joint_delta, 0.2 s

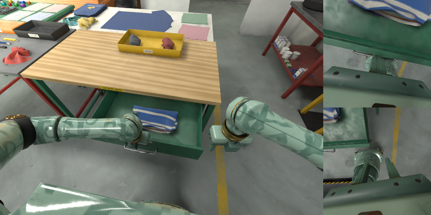R joints 52 40 -67 124 104 -126 110, 353 -158 922, 0 0 -100, 15 -99 0, 44. L joints 49 40 -85 111 65 -92 102, 372 160 797, 18 0 -98, -1 -100 0, 0. Torso joints 376. Base. Head 10 52. Camera 127 13 1405, 61 11 -79, 17 -99 0

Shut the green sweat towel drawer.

R500500500499500500499500 L501496502491494504495501 B500500500
